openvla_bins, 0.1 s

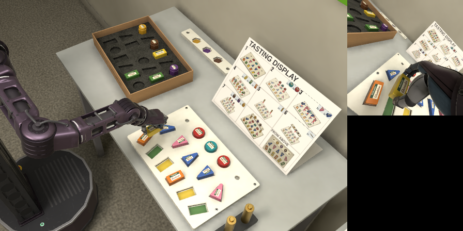R -71 42 1264, -1 62 79, 80 -46 37, 53, tips 13 6 104, 20 72 105, 5 72 105, -8 35 47, -18 35 43. Base. Camera 1119, 0 -62 -78

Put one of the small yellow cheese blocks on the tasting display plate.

135 143 120 128 128 128 121 128 128 128 128 128 128 128 128 128 128 128 128 128 128 128 128 128 128
